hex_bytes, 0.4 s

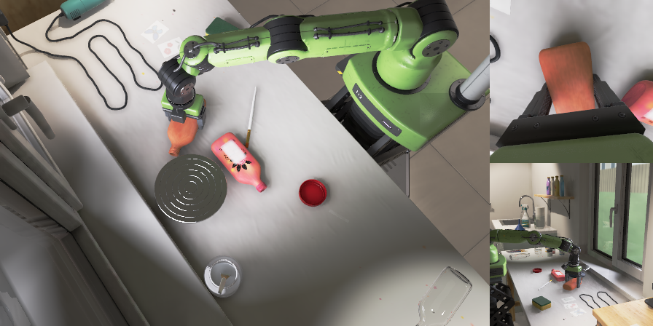R -107 1078 569, 2 100 7, 97 0 -26, 74. Camera 1844, 4 92 38, 100 -5 0

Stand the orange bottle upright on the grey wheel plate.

79E7F96397FD7078CA527
